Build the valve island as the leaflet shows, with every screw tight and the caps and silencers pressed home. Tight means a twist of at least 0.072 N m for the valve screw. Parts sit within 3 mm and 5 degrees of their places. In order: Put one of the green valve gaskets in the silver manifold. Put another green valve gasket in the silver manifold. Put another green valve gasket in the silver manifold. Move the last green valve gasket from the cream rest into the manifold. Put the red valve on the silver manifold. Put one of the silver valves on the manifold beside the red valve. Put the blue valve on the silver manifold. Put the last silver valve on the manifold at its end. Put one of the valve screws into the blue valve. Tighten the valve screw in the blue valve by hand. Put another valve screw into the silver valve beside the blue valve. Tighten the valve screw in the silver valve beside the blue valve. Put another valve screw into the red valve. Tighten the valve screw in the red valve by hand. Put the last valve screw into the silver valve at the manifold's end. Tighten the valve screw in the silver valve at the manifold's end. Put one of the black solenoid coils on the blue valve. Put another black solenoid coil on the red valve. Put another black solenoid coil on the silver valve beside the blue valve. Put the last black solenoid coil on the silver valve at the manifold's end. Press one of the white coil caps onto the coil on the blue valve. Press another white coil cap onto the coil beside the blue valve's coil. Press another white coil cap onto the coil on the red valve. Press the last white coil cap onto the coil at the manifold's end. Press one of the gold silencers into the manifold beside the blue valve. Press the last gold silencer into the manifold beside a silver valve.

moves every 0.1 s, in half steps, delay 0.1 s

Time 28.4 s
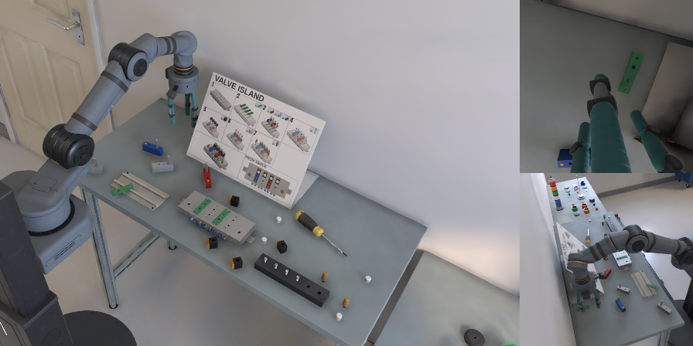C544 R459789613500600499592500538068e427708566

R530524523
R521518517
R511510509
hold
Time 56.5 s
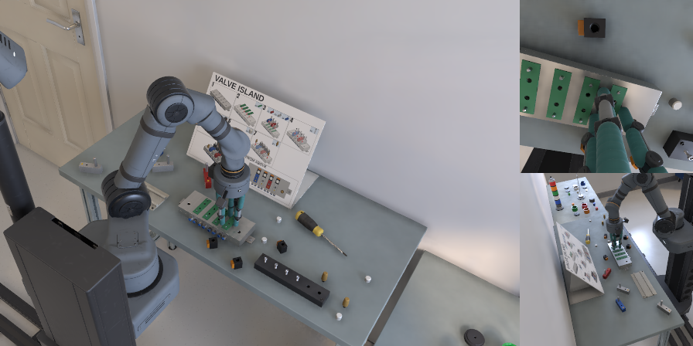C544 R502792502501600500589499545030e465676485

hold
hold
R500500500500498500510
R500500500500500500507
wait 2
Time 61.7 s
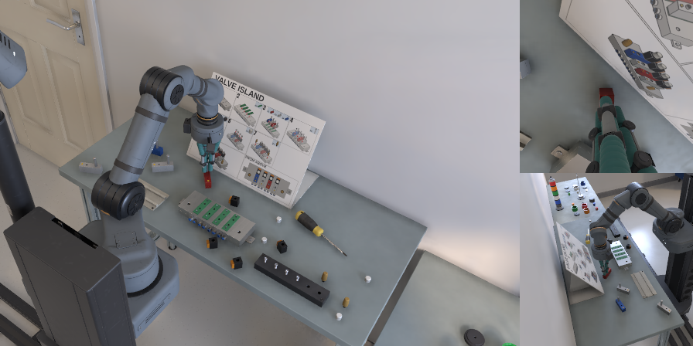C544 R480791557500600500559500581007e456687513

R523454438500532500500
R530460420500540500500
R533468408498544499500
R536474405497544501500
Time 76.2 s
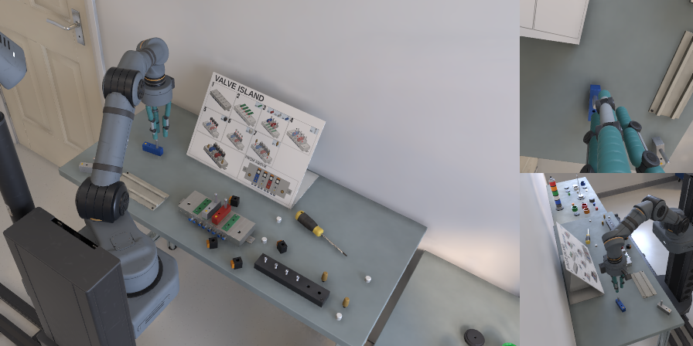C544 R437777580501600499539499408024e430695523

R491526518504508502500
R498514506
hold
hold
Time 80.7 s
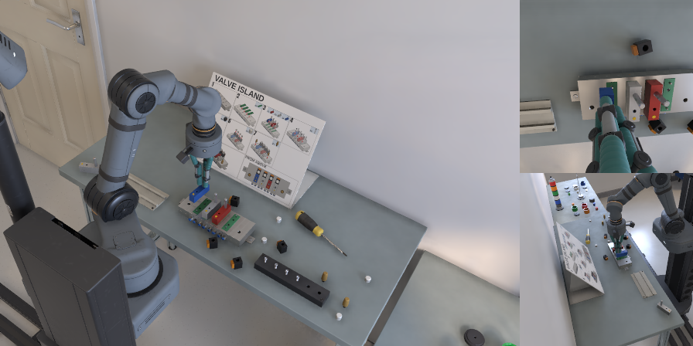C544 R481776522500600501599500515007e445673486

R502516496498498499500
hold
hold
hold
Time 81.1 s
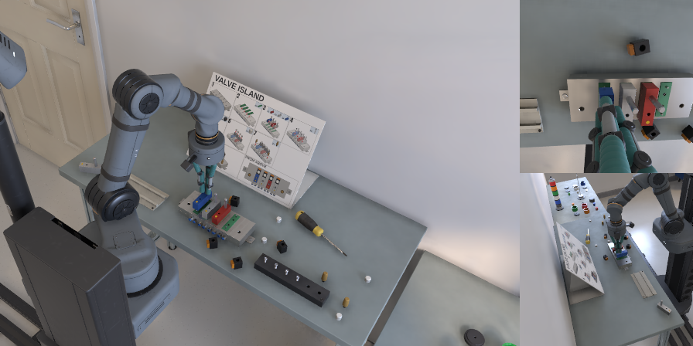C544 R483780520500600500598500518007e447673487

hold
R500502500
R500506500
R498508499
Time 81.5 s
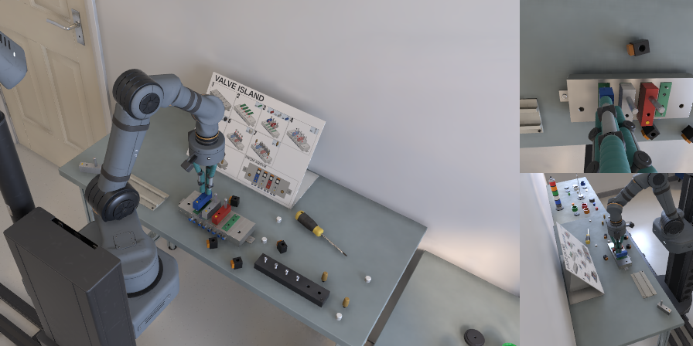C544 R483780520500600500598500518007e447673487

R498508499500502500500
R500510500
R500510500
R500510500
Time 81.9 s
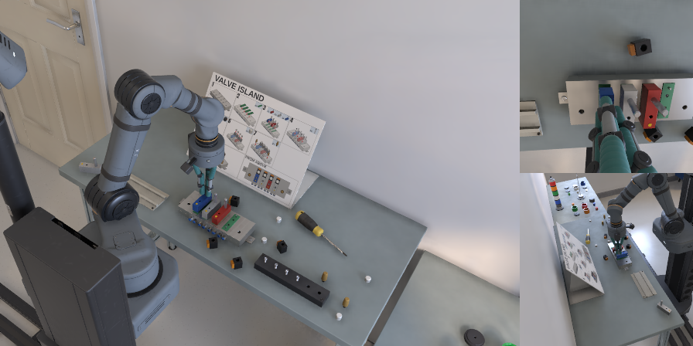C544 R483782520500600500599500517007e448674488

R500508500
R500506500
hold
hold
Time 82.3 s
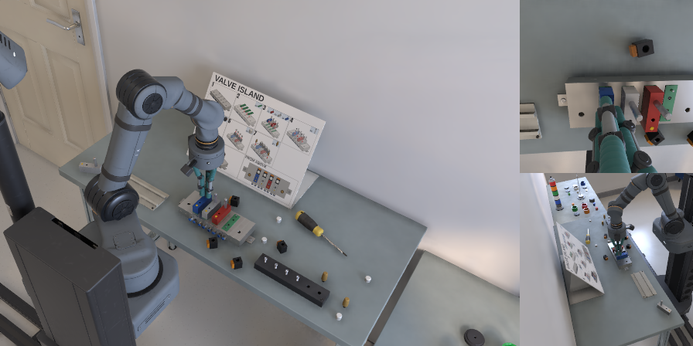C544 R483784520500600500599500517007e448674488

hold
R500500500500500500512
hold
hold
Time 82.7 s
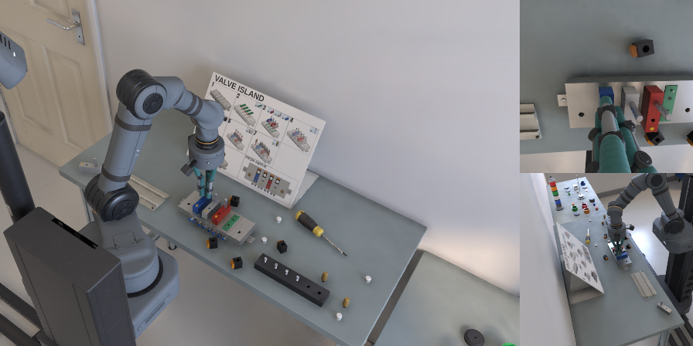C544 R483784520500600500599500517013e448674489

hold
hold
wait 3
R500482500
R498462499
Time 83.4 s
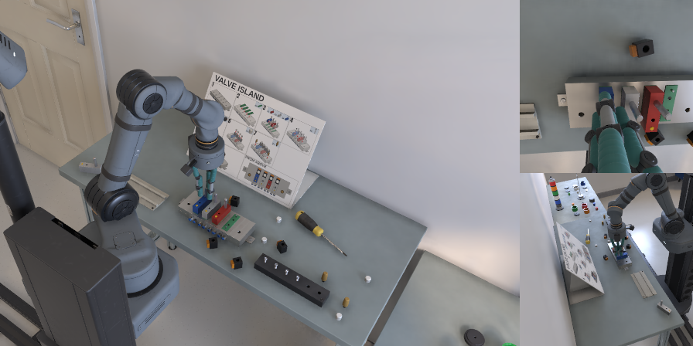C544 R483784520500600500599500517020e448674489

R493440501
R482430508500504500505
R451448521500514500500
R418474532500524500500
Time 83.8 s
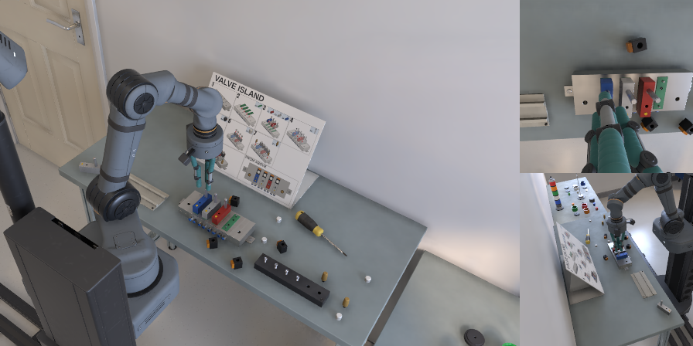C544 R481772521501600501599499516021e443672484

R403494536500532500500
R401504536499534502500e451506504
R403508536499534502500
R403508536500534500500
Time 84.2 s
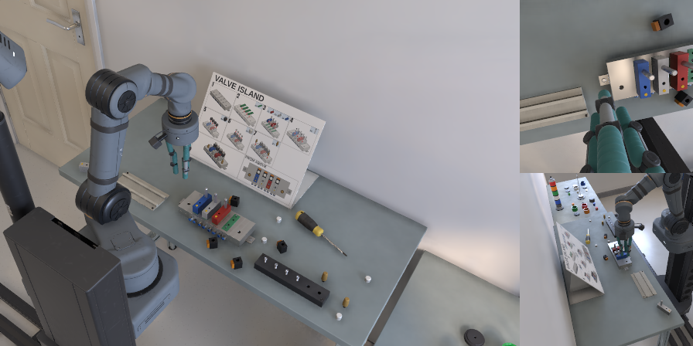C544 R462769528500600500600500494025e432671483

R405508537500536500500
R405508537502536501500
R405508537502534501500
R403508536502534501500
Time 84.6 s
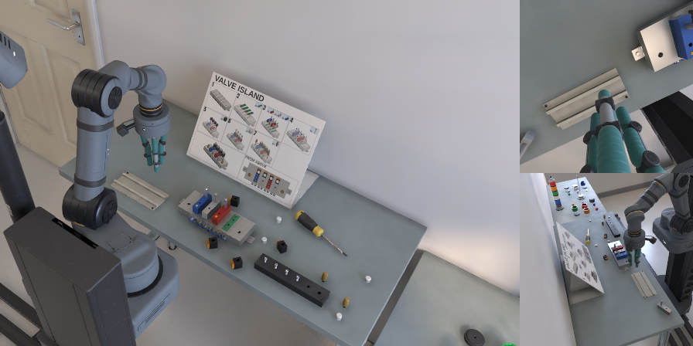C544 R438771537501600500594499465025e422674486

R403508536502536501500
R405508537502536501500
R405508537502534501500
R403508536502534501500
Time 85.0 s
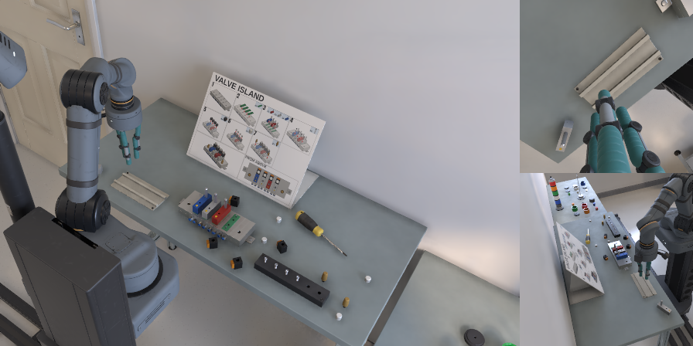C544 R417773545501600500581499442025e413677492

R406510535502534501500
R410514535502532501500
R423522529501526503500
R441528523501518503500e469530522
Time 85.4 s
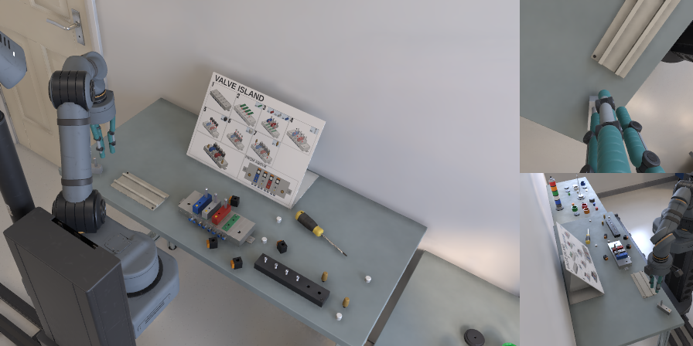C544 R399775552501600500567499426025e406682497

R466528514e478524511
R487524506504504502500
R499512502
hold
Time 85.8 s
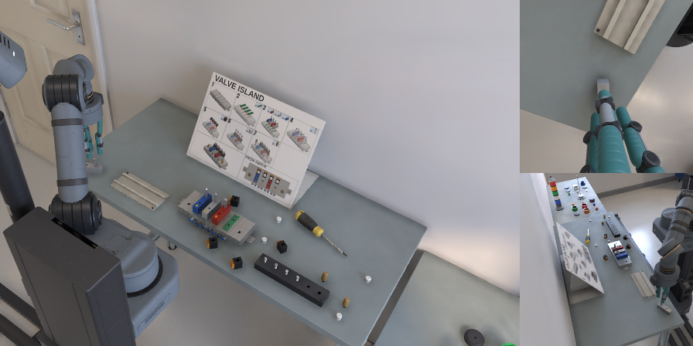C544 R390781555501600500560500420025e400687501

hold
hold
R497510501499498502500
R497522503499496502500
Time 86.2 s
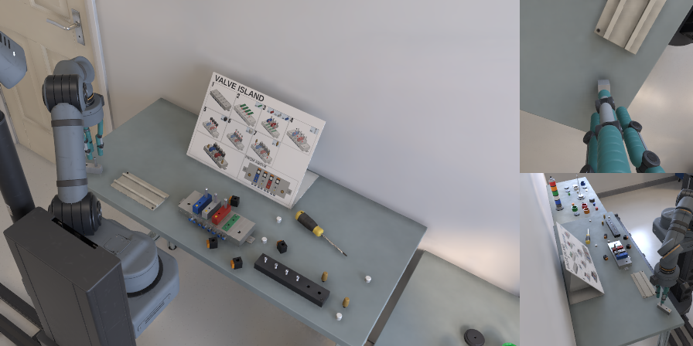C544 R390781555500600501560500420025e401687501

R499528502
R500528500
R500528500
R499528502
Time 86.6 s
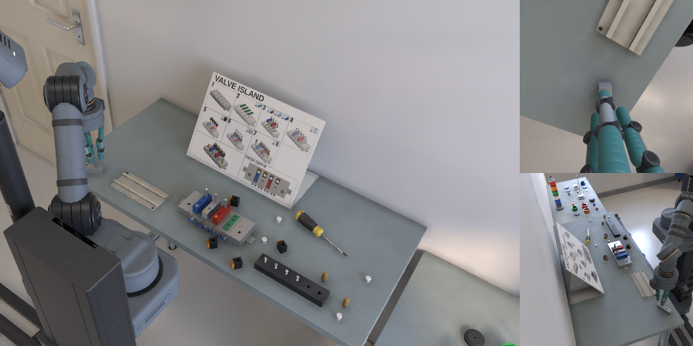C544 R390787555500600500561500421025e400689503

R500524500
R501518498
R500508500
hold
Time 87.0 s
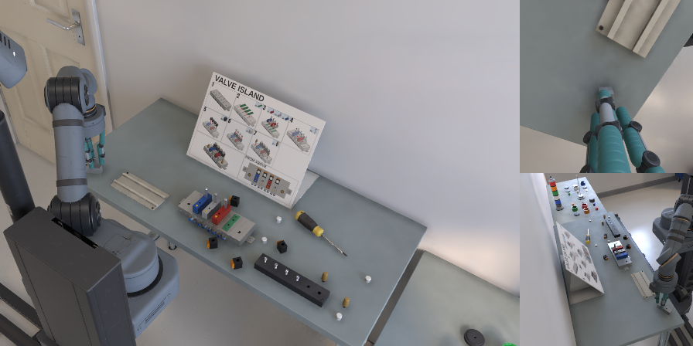C544 R390792556500600500561501421025e400691504

hold
R500500500500500500475
hold
hold
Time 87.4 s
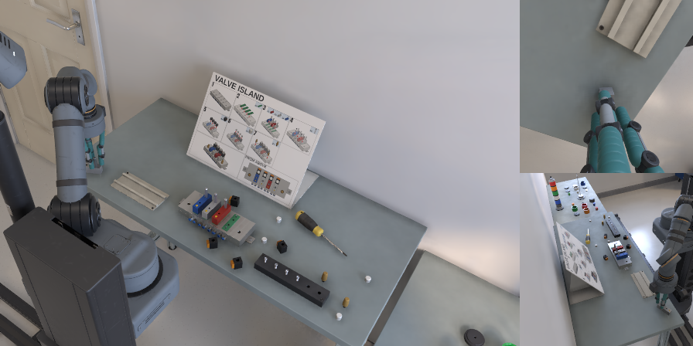C544 R390792556499600500561501421020e400691504

hold
hold
hold
hold
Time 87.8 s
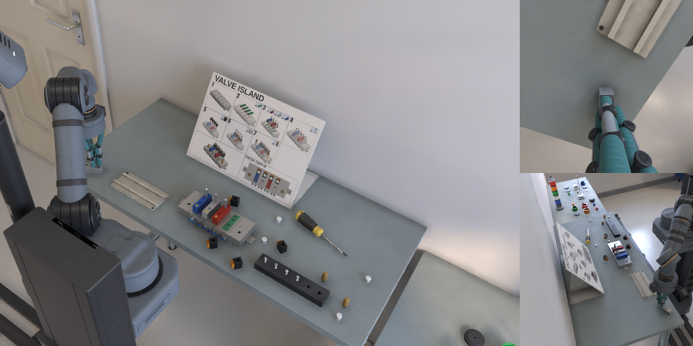C544 R390792556499600500561501421008e400691504

hold
hold
hold
R500482500
R505462498500498500500
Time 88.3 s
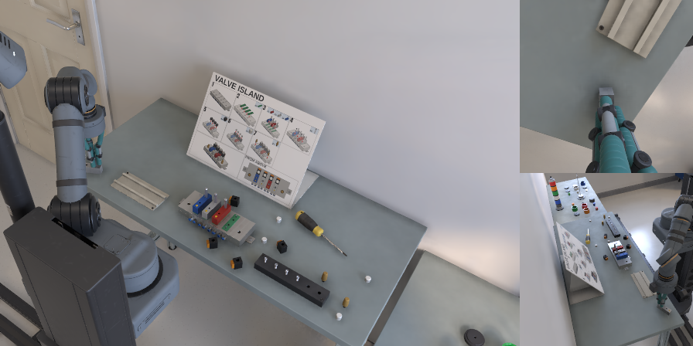C544 R390792556499600500561501421007e400691504

R523442492500492500500
R542434481500486500500
R566442471500482500500
R584462463498476499500
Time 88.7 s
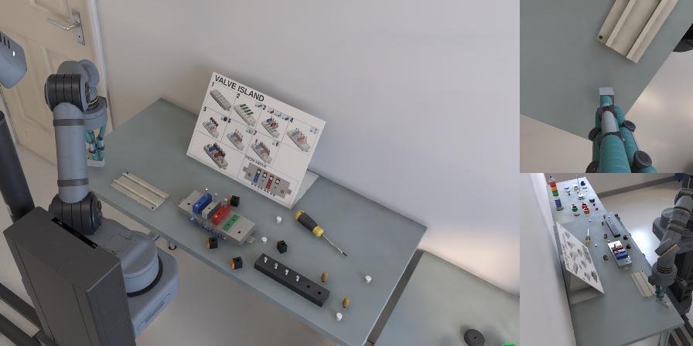C544 R396780553499600502567502426007e405682497

R595476458496474498500
R597482457496474498500
R597484457498474499500
R597486457498472499500
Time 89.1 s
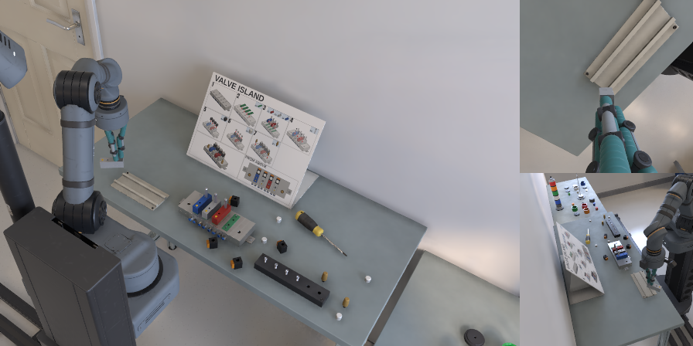C544 R414775545500600501578501438007e413677491

R596486459498472499500
R596484459498474499500
R597484457498474499500e532492479
R597486457498472499500
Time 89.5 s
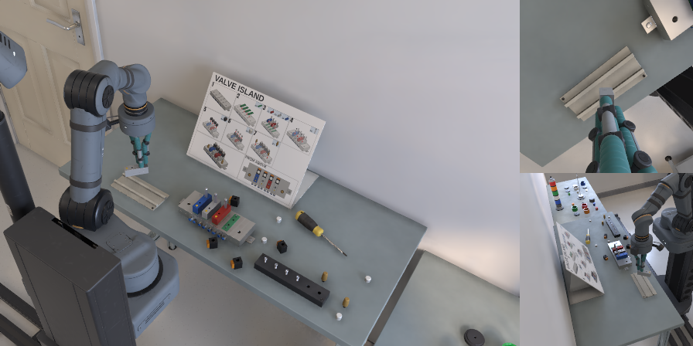C544 R435771536500600501589501455007e421672484

R597486457498472499500
R598484460498474499500
R596484459498474499500
R597484457498474499500
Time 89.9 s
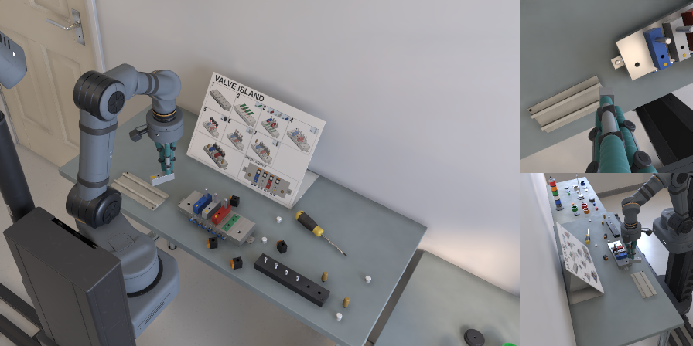C544 R456768527499600501597501475007e429671480

R596484459498474499500
R596486459500474500500
R596486459501472498500
R596486459499472497500
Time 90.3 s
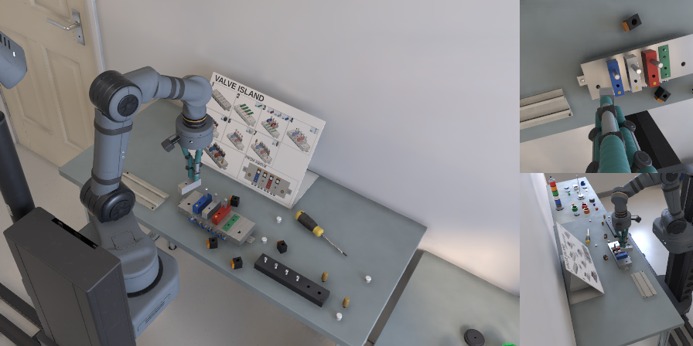C544 R480764517499600501600501497007e440670480

R595488458498474499500
R594496460500478500500
R578524467501484498500
R555552475499490497500
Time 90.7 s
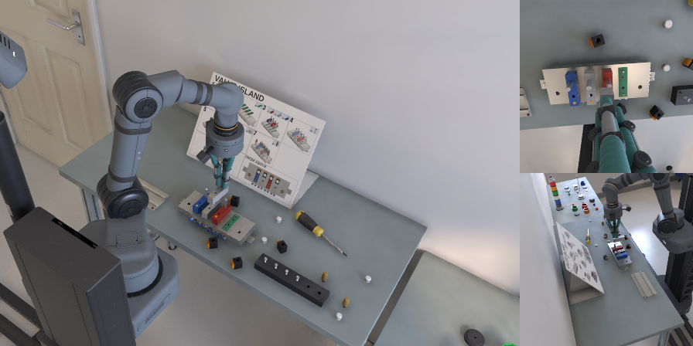C544 R500763508499600501599500515007e453671481

R527568487e534522516
R508568497e523518513
R497550501501500498500e514510508
R497532501e507508505
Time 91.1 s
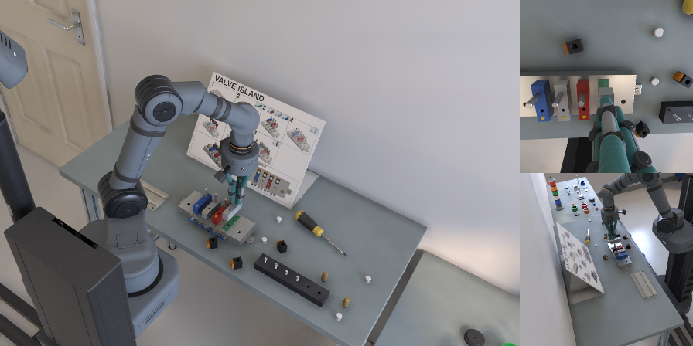C544 R506777505500600500598500518007e460674484

R497516501
hold
hold
hold
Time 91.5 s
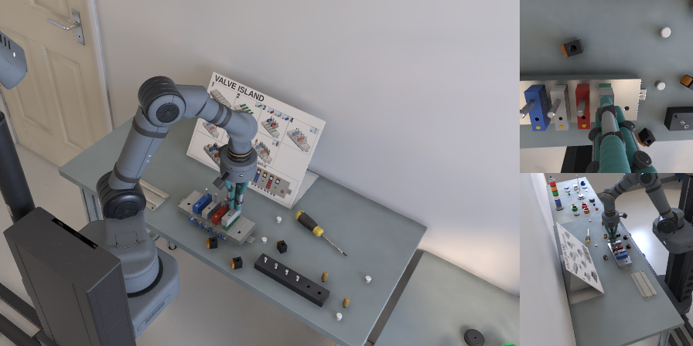C544 R505780506500600501598500518007e460675484

hold
R500502500
R501508498
R501510498
R500510500500498500500
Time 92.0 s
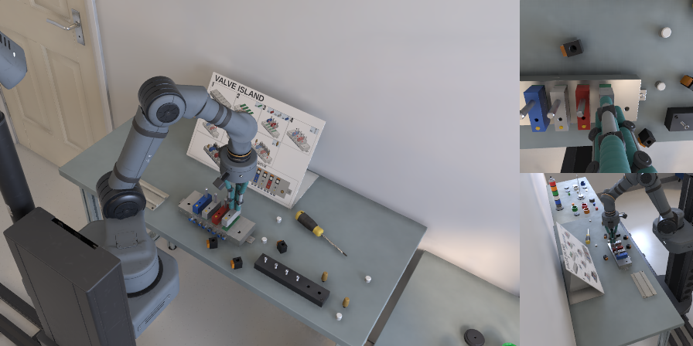C544 R506781506500600501598500518007e460675484

R500510500
R500510500
R500510500
R500508500
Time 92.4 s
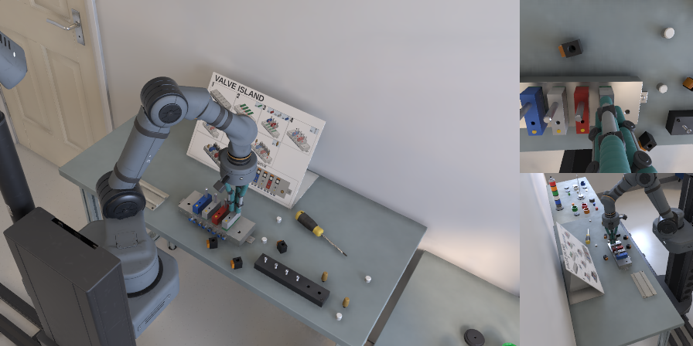C544 R506783505500600501598500519007e462676485

R500504500
hold
hold
R500500500500500500512
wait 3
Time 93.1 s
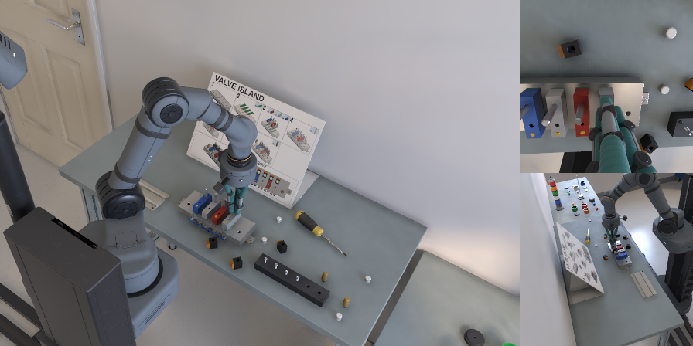C544 R506784505500600501598500519007e462676485

hold
hold
hold
hold
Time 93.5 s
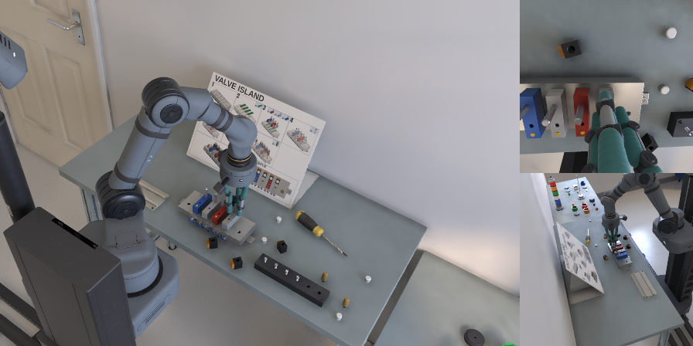C544 R506784505500600501598500519020e462676485

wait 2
R500482500
R501462498
R506442491500496500500
R515434478500488500500
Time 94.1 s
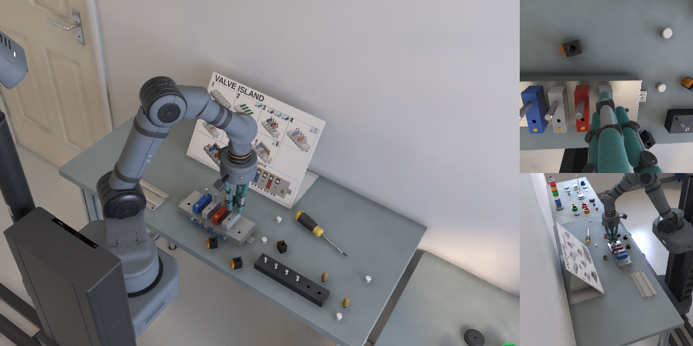C544 R506780505500600501598499519020e460675484

R533460451500470500500
R549496427499454502500
R556520415499446502500
R557528413500444500500
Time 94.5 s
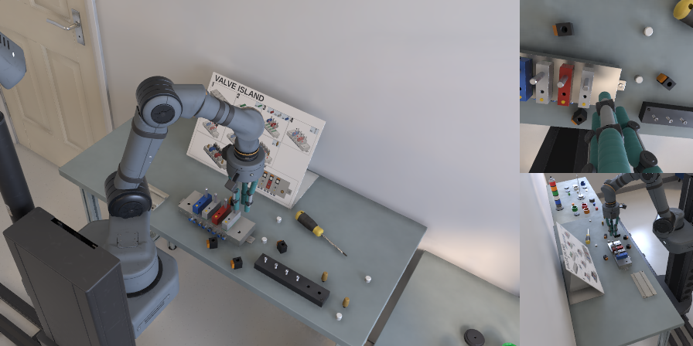C544 R512772496501600501592499539020e461673480

R554532416498446499500
R551534422498448499500
R543538436500454500500
R533540451501462498500
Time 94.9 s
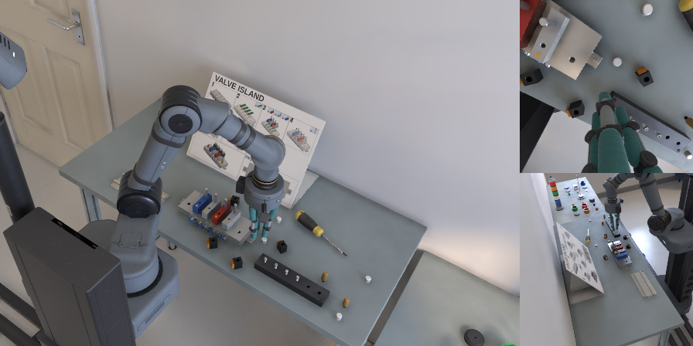C544 R524779477500600501569500572020e474675474

R516536470499476497500
R505526487
R501512498498498499500
hold
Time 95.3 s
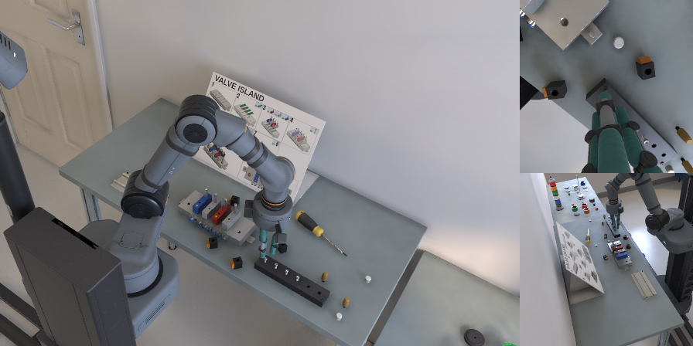C544 R529786470500600501554499584020e482677471

R502500501
R500500500
hold
R500506496
R502512490
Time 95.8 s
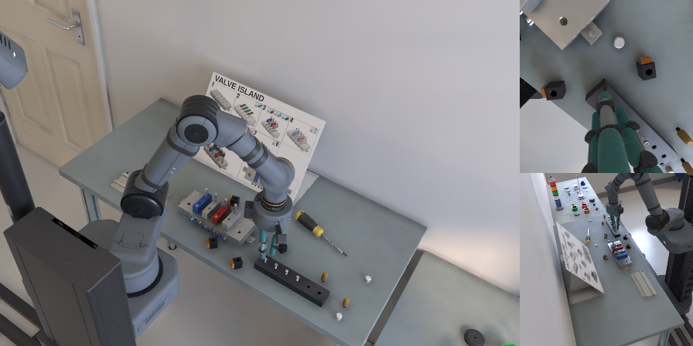C544 R529787470500600500554500584020e482677471

R502518490
R500522496
R500518500
R500512500
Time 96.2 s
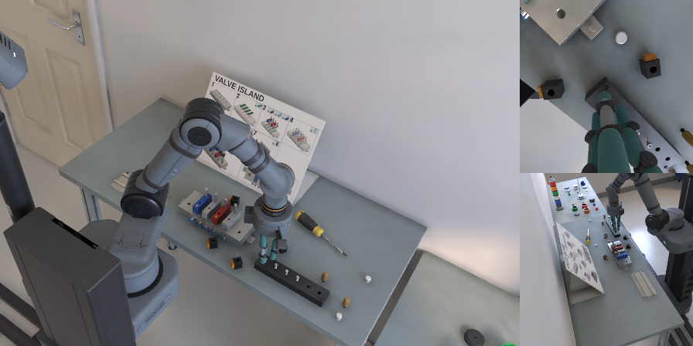C544 R529791468500600500554500584020e485679471

hold
hold
hold
R500500500501500498487
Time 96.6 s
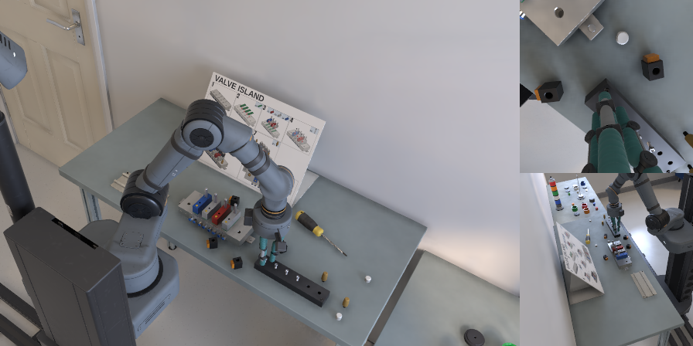C544 R529792468500600500554500584020e485679470

hold
hold
hold
hold
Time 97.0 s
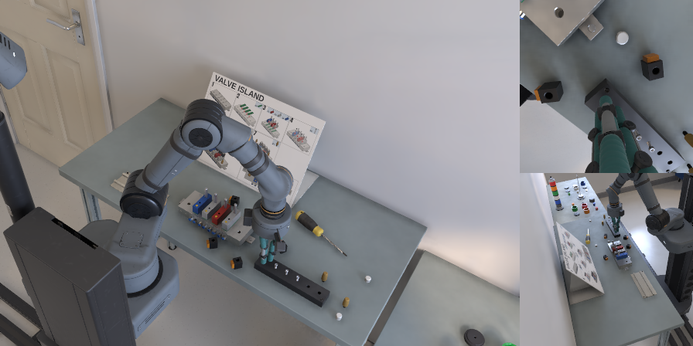C544 R529792468501600501554499584009e485679470

hold
R500500500500500500497
hold
hold
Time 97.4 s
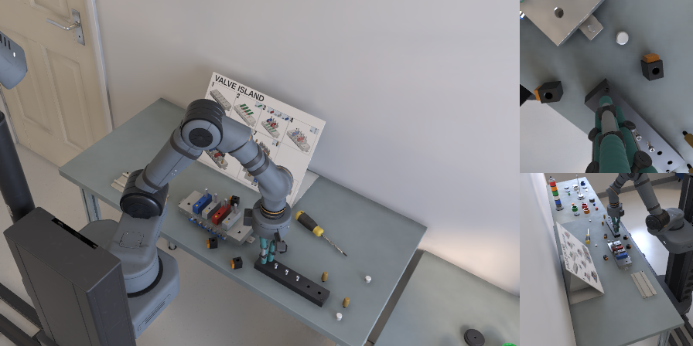C544 R529792468501600501554499584008e485679470

hold
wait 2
R500486500
R500470500
R500460500
